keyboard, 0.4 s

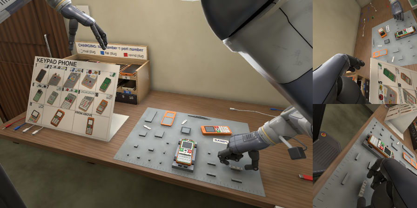R 260 461 399, 0 100 0, -96 0 29, 28, tips 16 17 107, 16 77 107, 6 43 74, -10 41 66, -21 39 59. L -252 142 674, 0 100 0, -99 0 -14, 96, tips 15 12 123, 21 -106 124, 4 -106 125, -13 -107 122, -28 -104 102. Base. Camera 1294, 0 49 87, 100 -1 0

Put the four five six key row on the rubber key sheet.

R> a1 f5
